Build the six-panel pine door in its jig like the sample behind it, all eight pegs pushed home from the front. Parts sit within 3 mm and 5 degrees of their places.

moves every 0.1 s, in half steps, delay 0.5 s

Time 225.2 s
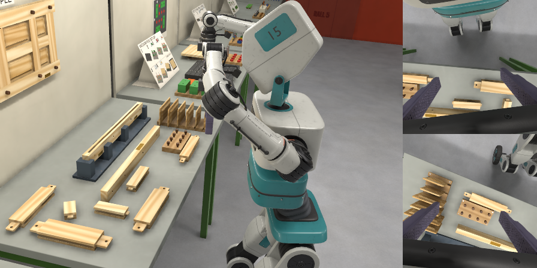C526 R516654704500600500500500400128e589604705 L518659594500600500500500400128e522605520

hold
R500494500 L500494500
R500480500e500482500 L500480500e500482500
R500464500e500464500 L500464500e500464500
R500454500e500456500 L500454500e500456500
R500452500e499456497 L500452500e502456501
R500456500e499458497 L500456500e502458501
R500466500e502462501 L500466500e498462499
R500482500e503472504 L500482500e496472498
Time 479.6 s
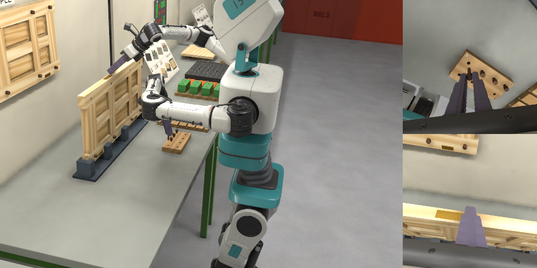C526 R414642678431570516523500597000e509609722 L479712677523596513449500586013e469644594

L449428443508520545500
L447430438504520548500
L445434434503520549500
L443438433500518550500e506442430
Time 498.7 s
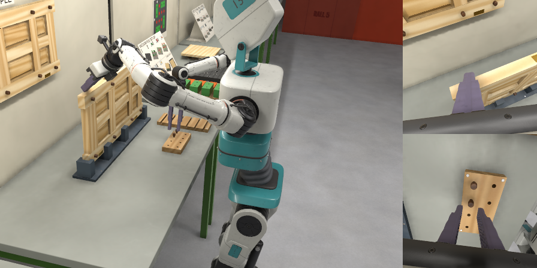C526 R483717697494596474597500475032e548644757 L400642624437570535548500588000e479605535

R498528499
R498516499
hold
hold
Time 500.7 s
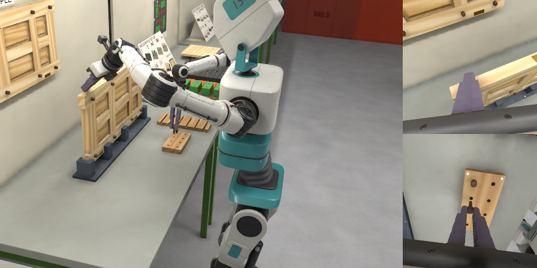C526 R483712697494597475597500476013e548641757 L400642624437570534548500588000e479605535

R489472503506490514500
R478444507512476529500
R475434509515470535500
R474438511519468537500
R471440512521468536500
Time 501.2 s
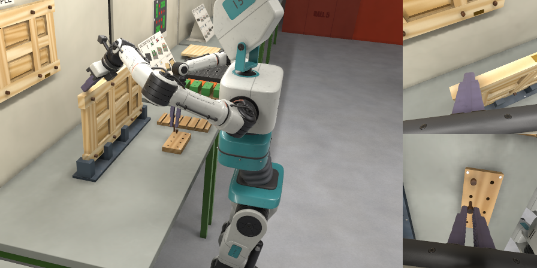C526 R483712697494597474597499476013e548641757 L400642624437570535548500588000e479604535

R472444510524468536500
R472448510527468535500
R470450509529468534500
R471452512530470532500
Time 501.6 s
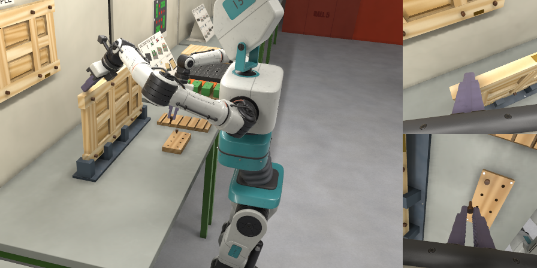C526 R478698699474595482597526497013e553638759 L400642624437570535548500588000e479604535

R471454512532472533500
R471454512535474532500
R469454511537474529500
R468456513539476528500
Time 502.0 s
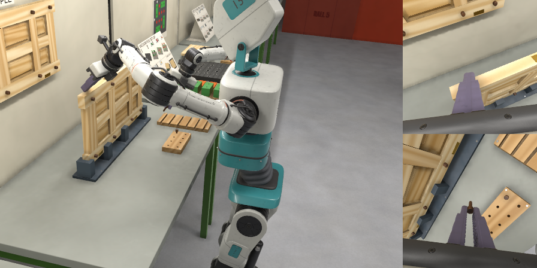C526 R472688701455589490586546524013e556636759 L400642624437570535548500588000e479604535

R467456512541478529500
R467458512542480527500
R466458513543482525500
R463458514546484525500
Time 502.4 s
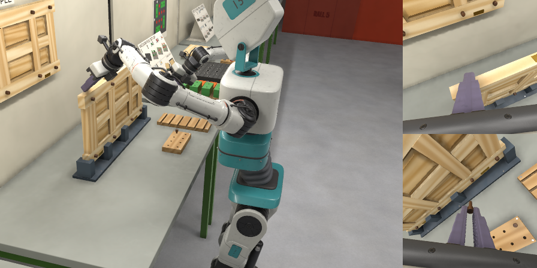C526 R465676704434575501562554557013e559635759 L400642624437570535548500588000e479604535

R458458514547486523500
R455458517547488523500e481496497
R450460517547490523500
R449462516544492519500
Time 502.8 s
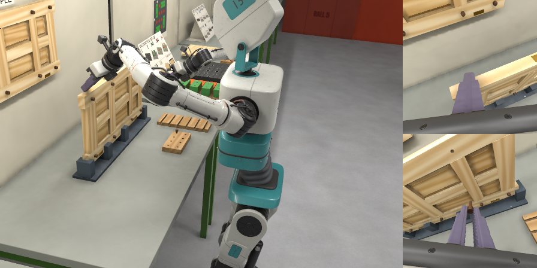C526 R458666706419557511540542581013e557635759 L400642624437570535548500588000e479604535

R451470515537496515500
R470484509520498509500
R491496504
R500500500502500501500
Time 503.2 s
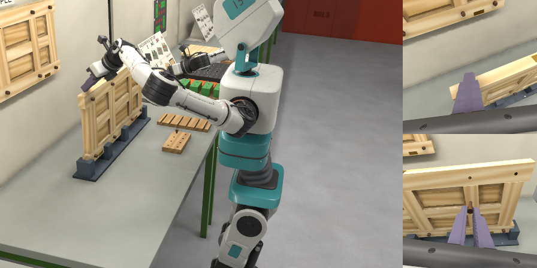C526 R450658709410539519528519594013e554635759 L400642624437570535548500588000e479604535

hold
hold
hold
hold
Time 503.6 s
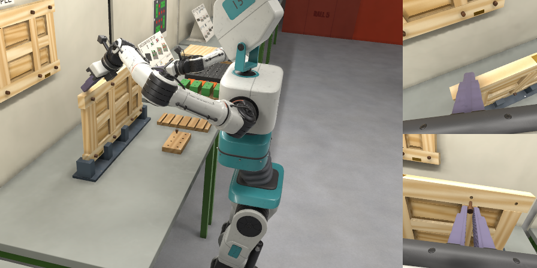C526 R442652712406526523524500597013e548635757 L400642624437570535548500588000e479604535

R484502505498500499500
R470502509
R470502509
R478500507
R481500506
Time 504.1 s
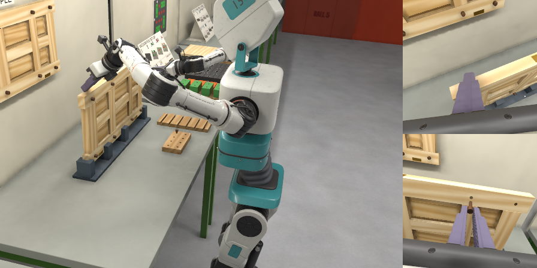C526 R442652712406526524524499597013e548635757 L400642624437570535548500588000e479604535

R479500505
R475500505
R474500506
R479502505
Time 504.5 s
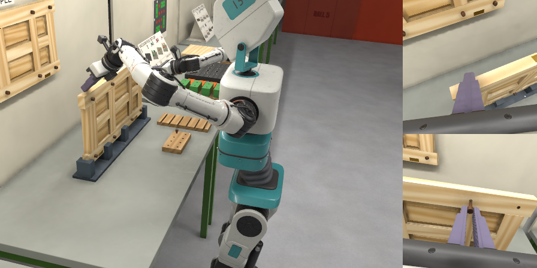C526 R437653713406526524524500597013e547635757 L400642624437570535548500588000e479604535

R485502503
hold
hold
hold
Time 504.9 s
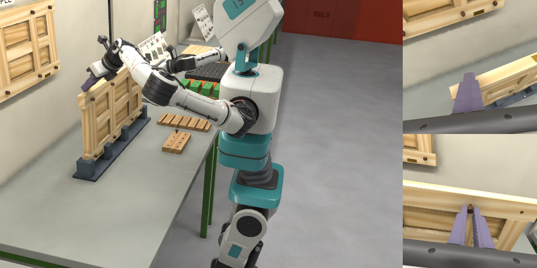C526 R432653714406526524524500597013e544635756 L400642624437570535548500588000e479604535

hold
hold
hold
R497504501
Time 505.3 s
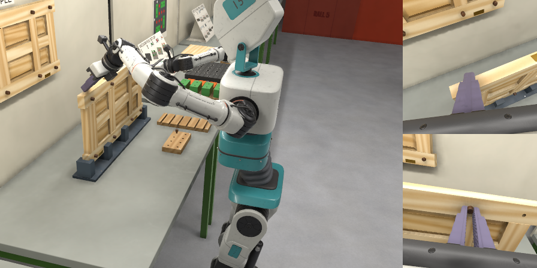C526 R430653715406526523524500597013e543635755 L400642624437570535548500588000e479604535

hold
hold
R497504501500500500510
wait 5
R516498495499500497500
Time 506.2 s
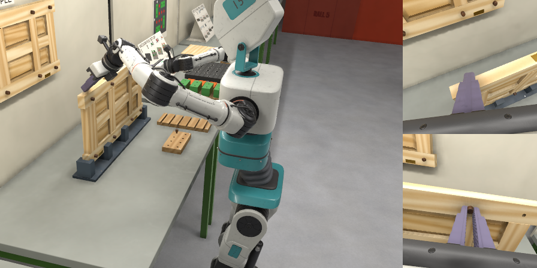C526 R430653715406525523524500597013e543635756 L400642624437570535548500588000e479604535

R550494488496500495500
R574504485488504489500e534484509
R582528487477508476500
R576552489469510465500
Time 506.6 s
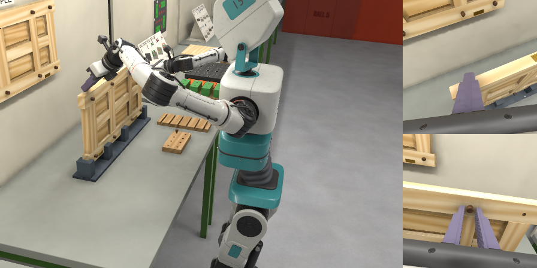C526 R430653715406526523524500597022e543636756 L400642624437570535548500588000e479604535

R570564492466512461500
R565568494467514460500
R557568494467516460500
R554570497469520461509
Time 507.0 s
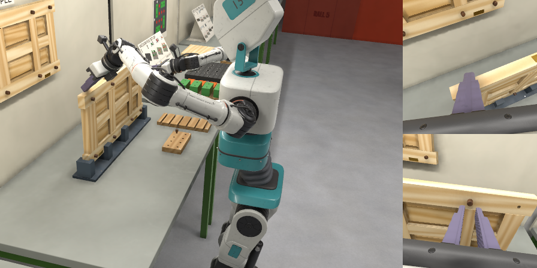C526 R440653713408531523525503597023e548634757 L400642624437570535548500588000e479604535

R552574496472520460500
R549576497473522461500
R549578497474522459500
R548580499477524458500
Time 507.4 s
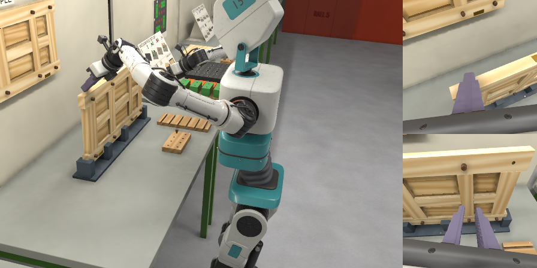C526 R457667711424563519538519590023e553633758 L400642624437570535548500588000e479604535

R547582498479524459500e480506494
R547586498481524458500
R544590499483526459500
R539590498486524463500
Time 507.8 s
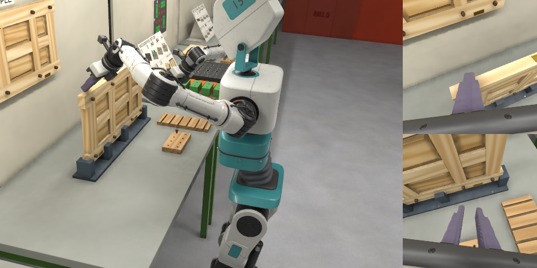C526 R467681710445583514556524579032e552634758 L400642624437570535548500588000e479604535

R533580497491520470500
R523558499495512479500
R509526500498504492500
hold
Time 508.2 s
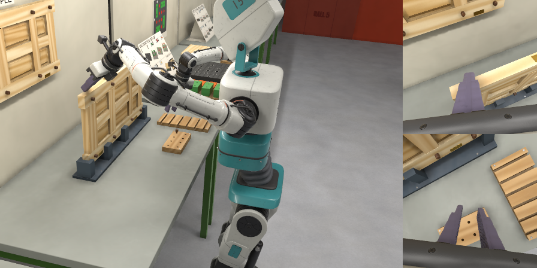C526 R479702710480598505578512562032e547637757 L400642624437570535548500588000e479604535

R500500500500500500500
hold
R498506499
R498518499
